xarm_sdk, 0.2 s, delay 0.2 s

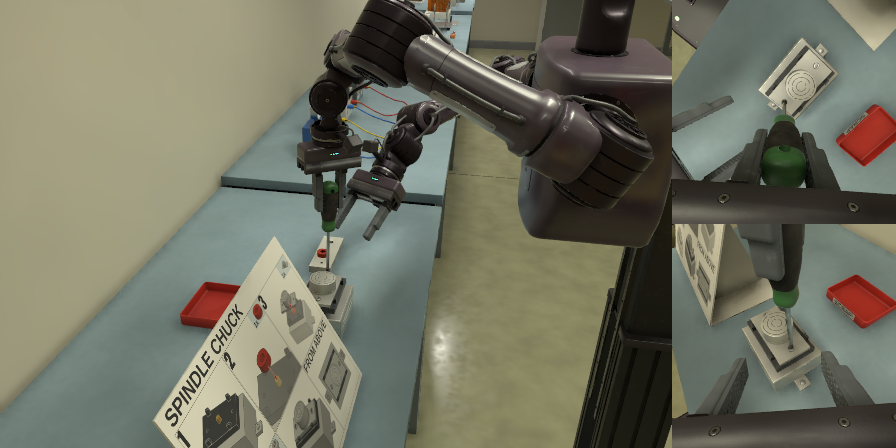R 443 -98 165, 37 70 -61, 88 -47 0, 70. L 480 -43 242, 1 1 -100, 81 58 1, 31. Base. Camera 240 1005 741, 19 -87 -45, -98 -21 0
right.set_servo_cartesian([443.2, -98.5, 165.3, 179.7, -52.2, 62.2])
right.set_gripper_position(541)
left.set_servo_cartesian([480.0, -42.5, 242.5, 179.2, -0.4, 125.7])
left.set_gripper_position(242)
base.move(0.0, 0.0, 0.0)

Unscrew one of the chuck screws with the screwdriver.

right.set_servo_cartesian([443.5, -98.7, 164.7, 179.8, -52.2, 62.1])
left.set_servo_cartesian([479.9, -43.1, 249.6, 179.9, -0.2, 130.4])
left.set_gripper_position(0)
